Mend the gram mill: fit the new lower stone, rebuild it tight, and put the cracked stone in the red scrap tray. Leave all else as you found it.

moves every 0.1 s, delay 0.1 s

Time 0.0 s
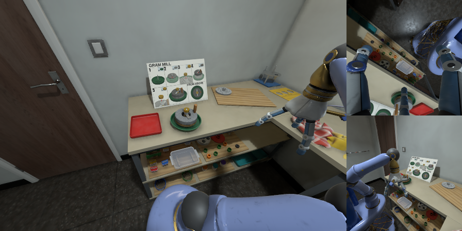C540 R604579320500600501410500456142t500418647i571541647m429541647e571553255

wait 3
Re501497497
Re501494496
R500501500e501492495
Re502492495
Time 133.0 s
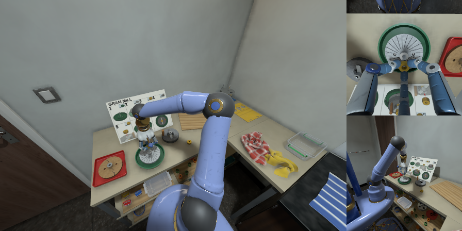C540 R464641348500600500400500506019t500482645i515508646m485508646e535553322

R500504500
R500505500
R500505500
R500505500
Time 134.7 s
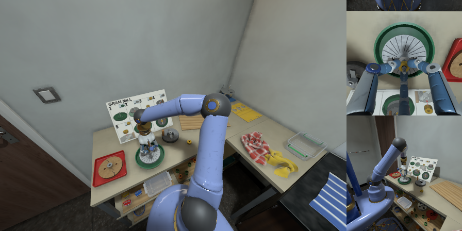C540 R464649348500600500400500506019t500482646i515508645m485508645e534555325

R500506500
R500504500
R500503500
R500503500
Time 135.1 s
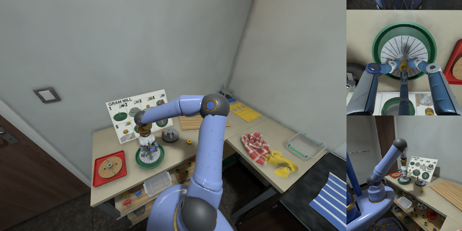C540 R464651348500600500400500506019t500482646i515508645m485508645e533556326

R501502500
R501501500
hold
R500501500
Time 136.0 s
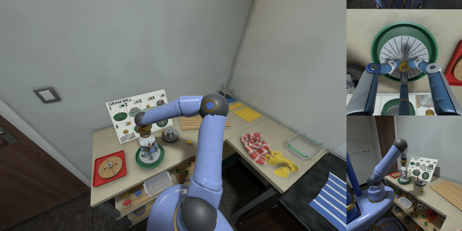C540 R464653348500600500400500506019t500482646i515508645m485508645e533557326

Ri501500500m499500500
Rt500499500i501501500m499501500
Rt500498500i502501500m498501500
Rt500497500i502501500m498501500
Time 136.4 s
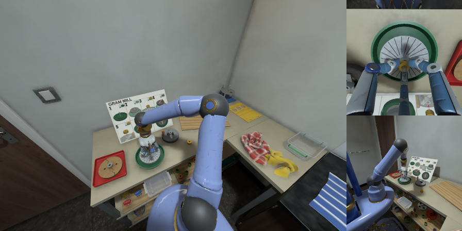C540 R464653348500600500400500506023t500481646i517509646m483510646e533557326

Rt500493500i505503500m494503500
Ri505503500
Ri505503501m496503501
hold
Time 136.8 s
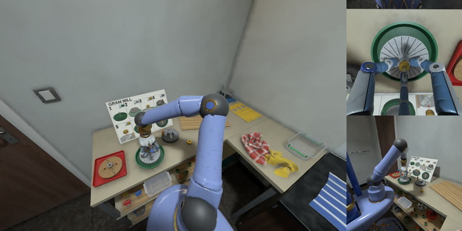C540 R464653348500600500400500506034t500474646i521512646m478512646e533557326

Rm499501501
Ri501501500
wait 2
R500493500500499500500
R500485500500498500500
R501478500500498500500
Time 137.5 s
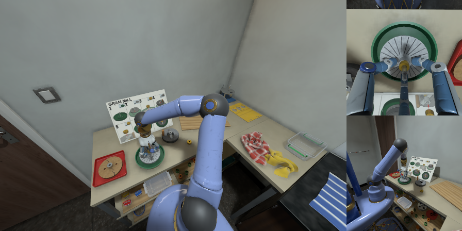C540 R464652348500600500400500505038t500473646i524513646m477514647e533556326

R501474501500498500500
R503470504500497500500
R507471510500496500500
R513481518500496500500
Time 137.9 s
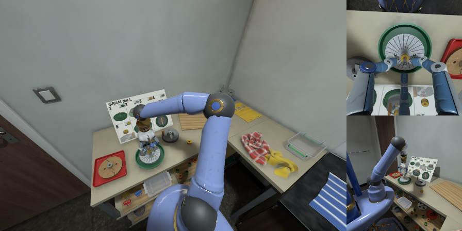C540 R465640349500600501400500502038t500473646i524514646m477514647e536553322

R518492526500496500500
R521498530500496499500
R522500530500497499500
R522501529500497500500
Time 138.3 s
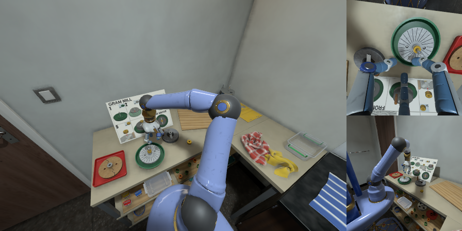C540 R472635359500600500400500495038t500473646i524514646m477514647e541556323

R522501528500496500500
R522501528501496500500
R521501529501497500500
R522501529500497500500
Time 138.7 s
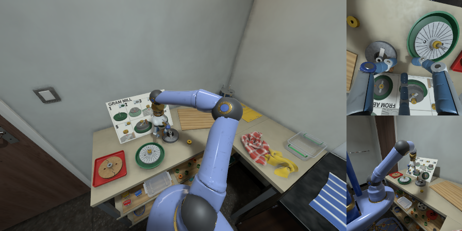C540 R482636372499600500400499490038t500473646i524514646m477514647e546560326

R522501528500496499500
R521505527501496499500
R519510526501497500500
R514520519501497500500
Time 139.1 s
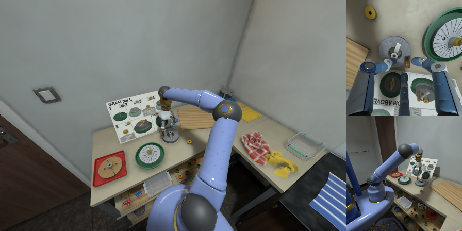C540 R492637384499600500401499485038t500473646i524514646m477514647e548566330

R508529511501496499500
R503531504501496500500
R500528501500497500500
R500523500
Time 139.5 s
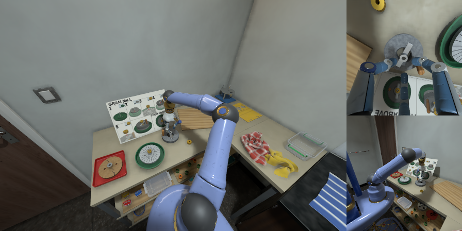C540 R496648390499600500402499479038t500473646i524514646m477514647e550572334

R500518500501499500500
R500509499501499500500
R500502499
hold
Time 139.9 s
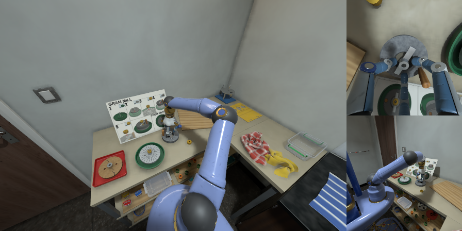C540 R496655390500600500403500477038t500473646i524514646m477514647e551575336

hold
R501503500
R501506500
R501508500
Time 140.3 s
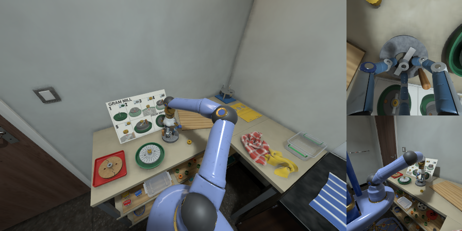C540 R496656390500600500403500477038t500473646i524514646m477514647e551576336

R500507500
R500504500
hold
hold
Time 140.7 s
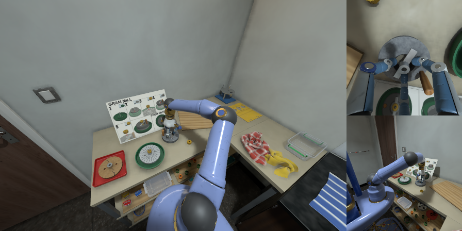C540 R496659390500600500403500477038t500473646i524514646m477514647e551577337

R500500500t500502500i498499500m503498500
Rt500507500i493496500m508495500
Rt500511500i490494500m511494499
Rt500508500i492496500m505497499
Rt500502498i493496496m507494495
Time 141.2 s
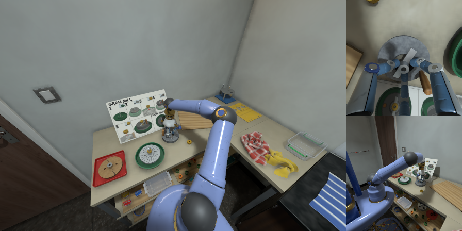C540 R496659390499600500403500477027t500480646i519512647m482512648e551577337

Rt500511492i483488487m518487487
Rt500521486i474482478m528481478
Rt500523486i478483482
Rt500525486i480482484m524481481
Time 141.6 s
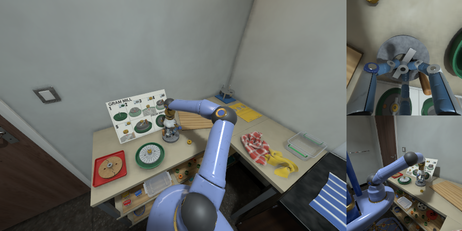C540 R496659390499600500403500477017t500481645i511510643m488510644e551577337

Ri481482485
Rm523480482
Ri482481485
hold
Rm522479481
hold
Rt500526485i483480485
R501498500
hold
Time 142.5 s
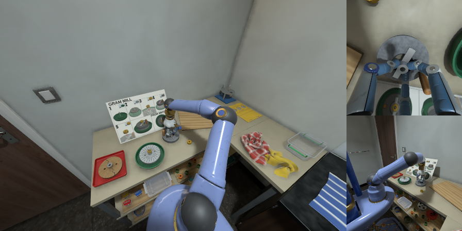C540 R496659390499600500403499477017t500481645i511509643m488510644e551577337

Rt500525485i484480485m521478481
hold
hold
R500496499
R500493499i485480486m520478482
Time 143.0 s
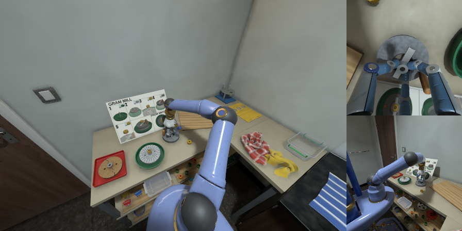C540 R496659390499600500403499477017t500480645i511509643m489510644e551577337

R500489500
R500486500t500526485i484483487m519477482
R500484500
R500482500
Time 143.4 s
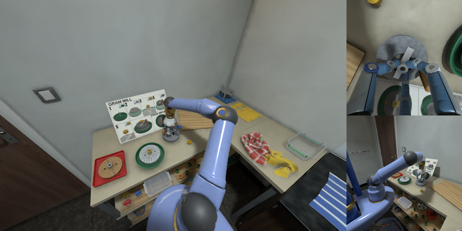C540 R496656390500600500403500477017t500480645i513505644m489510645e551576336

R500485500i483485487m519476481
R500490499
Rm518475481
Ri484486488
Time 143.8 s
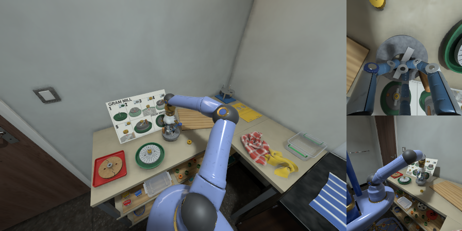C540 R496651390499600500403500477017t500480645i513506644m489510645e551574335

R500497500
hold
R500496500m517474481
R500491499t500526484i485486489
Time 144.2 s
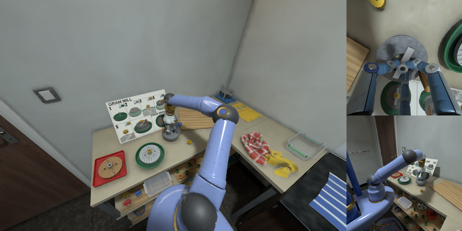C540 R496651390500600500403500477017t500480645i513506644m488510645e551574335

R500485499
R500479500499500501500
R500474500
R500470499t500527484i486487489m517473481
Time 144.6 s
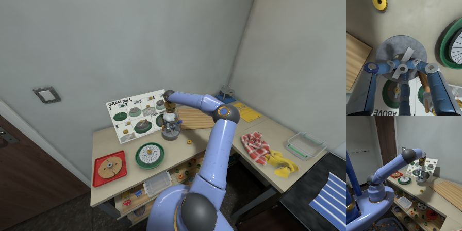C540 R496646390499600500403499477017t500480645i512506644m488509645e551572334

R498468497499500500500
R494469493
R490473488
R486481481499500500500i487487490
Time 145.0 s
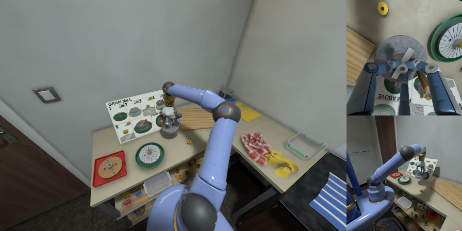C540 R495634389498600498403498477017t500480645i512506644m487508645e549568331

R483487477
R482493476499500501500
R482496475
R482497475
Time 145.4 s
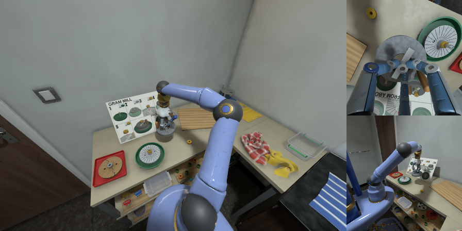C540 R487629378498600497403497477017t500480645i512506644m487508645e548563328

R481497475499500501500
R481497475i488487490
R482497475499500500500
R482497475498500500500
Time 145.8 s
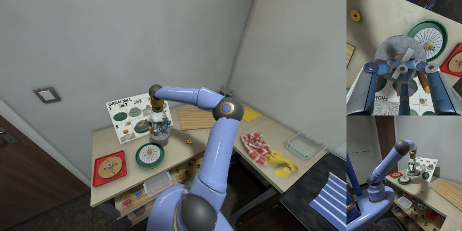C540 R479629367497600497403497477017t500480645i512506644m487508645e546560325

R481497475
R481497476499500501500t500527483i489487491
R482497476
R482499476
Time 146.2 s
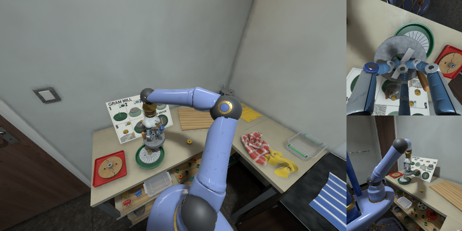C540 R471629357497600495403496477017t500480645i512505644m487508645e542557324

R484502477
R489509485
R495516492
R498517497
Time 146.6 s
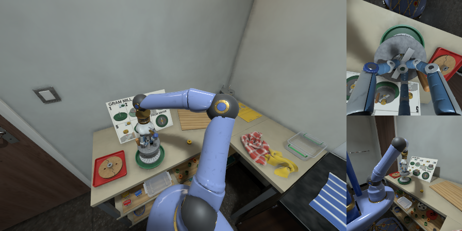C540 R465631349497600495403496477017t500480645i512505644m487508645e539555323

R500512499
R501505500
R500500500i490487492m519474480
hold
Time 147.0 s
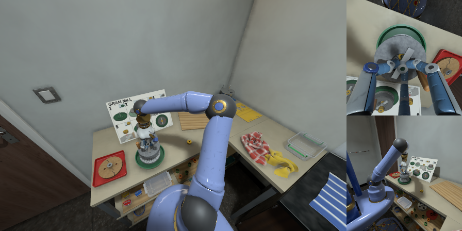C540 R464638348497600495403496477017t500480645i512505644m487508645e538557325

hold
R500497499
R499498498
R499499499
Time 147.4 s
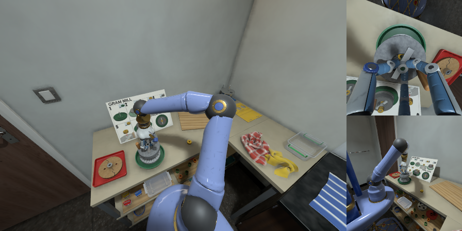C540 R464638348497600495403496477017t500480645i513505644m487508645e538557325

R500500500
R500500500
R500501499
R501501500
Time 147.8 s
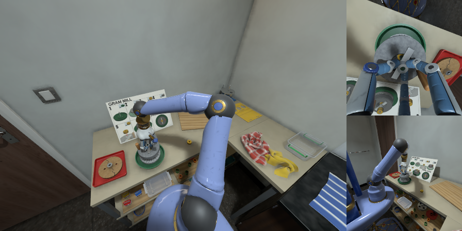C540 R464639348497600495403495477017t500480645i513505644m487508645e538557325

R501500500
R500500499
R500501499
R500501500
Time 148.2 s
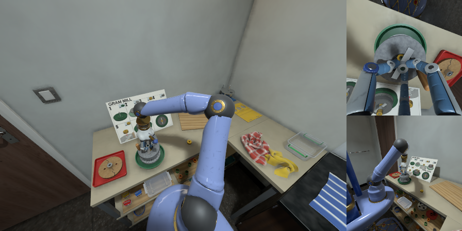C540 R464641348497600495403496477017t500480645i513505644m487508645e538557326

R500500500
R500500499t499528482i490488492m519474479
R500501499
R500501500
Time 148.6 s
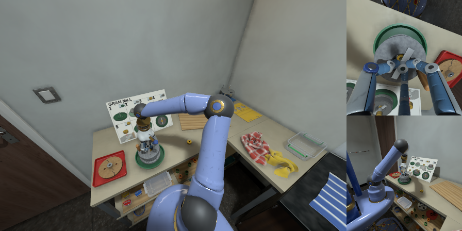C540 R464642348497600495403496477017t500480645i513505644m487508645e538558326

R500501500
hold
hold
R500497500
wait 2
R500498500
R500499500
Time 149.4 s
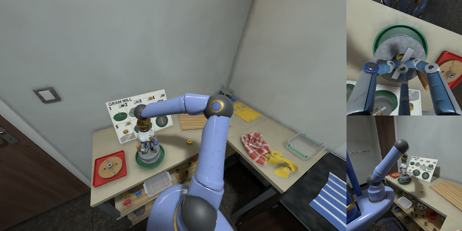C540 R464644348497600495403496477017t500480645i513505644m487508645e537558327

R500499499i490489493m520474479
R500499499
R500500500
R500500500
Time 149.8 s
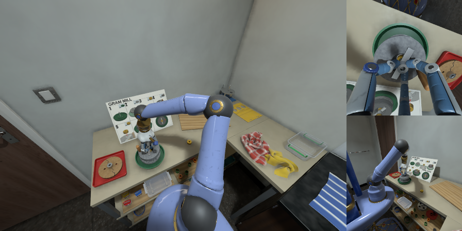C540 R464644348497600495403496477017t500480644i513505645m487508645e537558327

R500500500
R500500500
R500500500
R500500500
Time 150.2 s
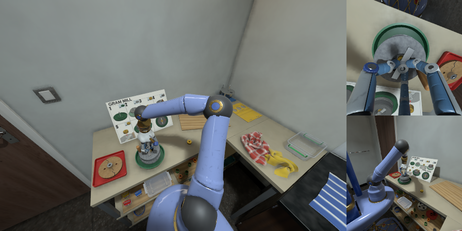C540 R464645348497600495403496477017t500481644i513505645m487509645e537559327

R500500500
R501499500
hold
R500498500
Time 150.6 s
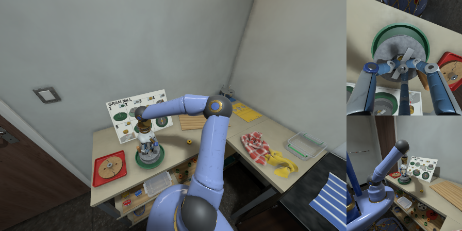C540 R464646348497600495403495477017t500481644i513505645m487509645e537559328

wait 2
R500499500
R500500500
R500501500i490490493m520473478
R500501500
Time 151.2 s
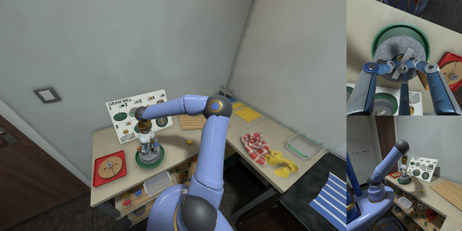C540 R464647348497600495403496477017t500481644i513505645m487509645e537559328

R500501500
R500502500
hold
R500500500
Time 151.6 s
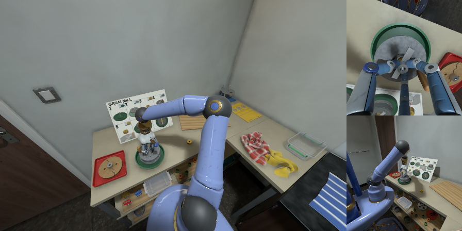C540 R464648348497600495403495477017t500481644i513505645m487509645e537559328

R500500500
R500501500
hold
hold
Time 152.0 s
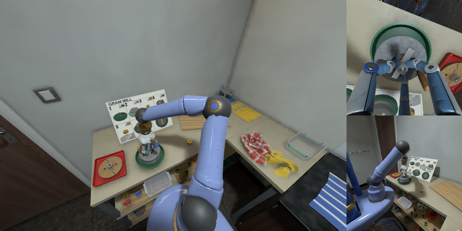C540 R464649348496600495403495477017t500480644i513505644m487509645e537560329

hold
R500499500t499528482i491491494
R500500500
hold
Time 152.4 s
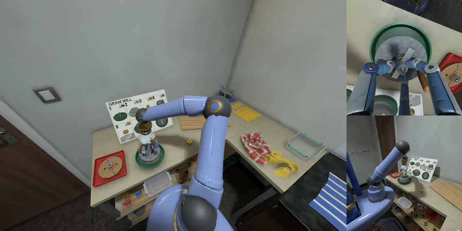C540 R464649348496600495403495477017t500480644i513505644m487509645e537560329

R500500499
hold
hold
R500502500t499522487i493494496m520480483
Rt500508497i498498499m506493496
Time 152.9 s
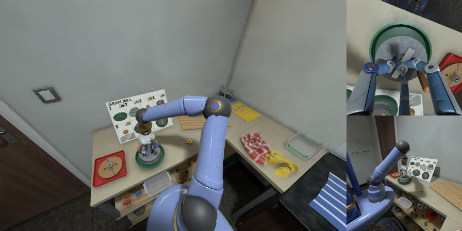C540 R464649348496600495403495477017t500480644i513505644m487509645e537560329

Rt500499500i501500500m499500500
Rt500499500i501500500m498500500
Rt500498500i502501500m498501500
Rt500498500m498501500
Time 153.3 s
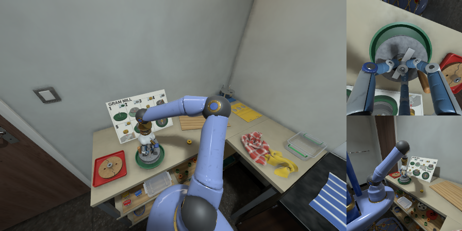C540 R464650348496600495403495477021t500478645i514505644m485510645e537560329

Rt500494500i508505501m494503500
Rt500490501i514510502m490505501
Rt500492501i516512503
Rt500497501i515512503m494503501
Ri505504501
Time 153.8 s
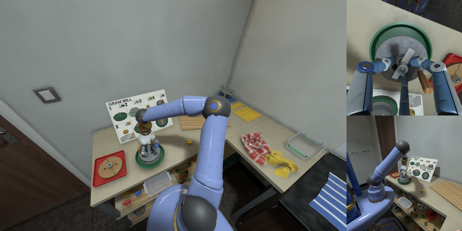C540 R464650348497600495403496477042t500469646i525513645m477514646e537560329

R500499500i498499500m498501500
R500498500
R500497500m499500500
R500497500
